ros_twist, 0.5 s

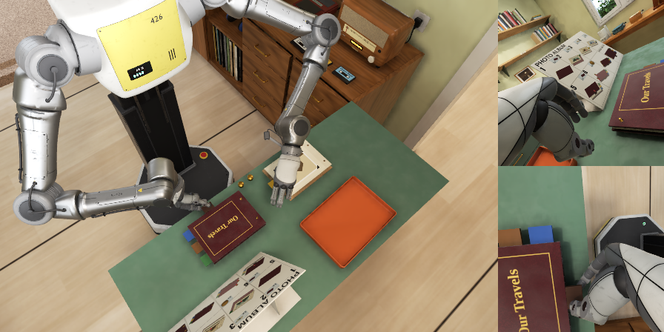R 416 -77 31, 57 62 -55, -37 -40 -84, 11, tips 15 32 134, 17 70 136, 7 47 80, -11 44 72. L 572 116 118, 22 -26 -94, -61 72 -34, 36, tips 14 -24 134, 26 -76 135, 7 -77 135, -11 -44 71. Base. Camera 851 -246 1108, -38 32 -87, 63 78 1

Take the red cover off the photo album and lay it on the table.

right_twist: {linear: {x: 0.011, y: 0.013, z: 0.012}, angular: {x: 0.43, y: -0.40, z: 0.00}}
right_gripper: {position: 0.003}
right_thumb: {thumb_x: 0.001, thumb_y: 0.012, thumb_z: 0.000}
right_index: {index_x: 0.001, index_y: -0.005, index_z: 0.001}
right_middle: {middle_x: 0.000, middle_y: 0.002, middle_z: 0.000}
right_ring: {ring_x: 0.000, ring_y: 0.000, ring_z: -0.002}
left_twist: {linear: {x: 0.000, y: 0.000, z: 0.000}, angular: {x: 0.00, y: 0.00, z: 0.00}}
left_gripper: {position: 0.036}
left_thumb: {thumb_x: 0.000, thumb_y: 0.000, thumb_z: 0.000}
left_index: {index_x: 0.000, index_y: 0.000, index_z: 0.000}
left_middle: {middle_x: 0.000, middle_y: 0.000, middle_z: 0.000}
left_ring: {ring_x: 0.000, ring_y: 0.000, ring_z: 0.000}
cmd_vel: {linear: {x: 0.000, y: 0.000}, angular: {z: 0.000}}
